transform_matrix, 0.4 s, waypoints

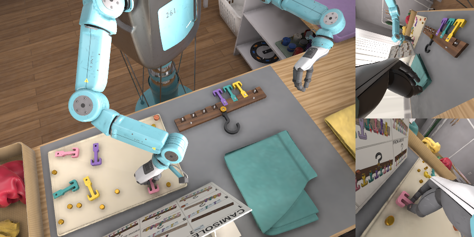R 400 -495 26, 0 0 -100, -56 -83 0, 0, tips 15 35 124, 16 54 125, 6 44 69. L 634 97 147, 44 -25 -86, 34 94 -10, 10, tips 15 -34 124, 21 -59 125, 4 -59 125. Base. Camera 651 -587 880, -34 35 -87, 77 63 -5
right matrix: 0.825 -0.565 0.002 0.400 -0.565 -0.825 0.000 -0.495 0.002 -0.001 -1.000 0.026; gripper: 0.000; thumb: 0.015 0.035 0.124; index: 0.016 0.054 0.125; middle: 0.006 0.044 0.069
left matrix: -0.834 0.339 0.437 0.634 0.247 0.935 -0.254 0.097 -0.494 -0.104 -0.863 0.147; gripper: 0.010; thumb: 0.015 -0.034 0.124; index: 0.021 -0.059 0.125; middle: 0.004 -0.059 0.125
base: 0.000 0.000 0.000

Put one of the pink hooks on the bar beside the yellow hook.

right matrix: 0.825 -0.565 0.003 0.400 -0.565 -0.825 -0.001 -0.492 0.003 -0.001 -1.000 0.034; thumb: 0.018 0.056 0.115; index: 0.021 0.034 0.115; middle: 0.007 0.044 0.065
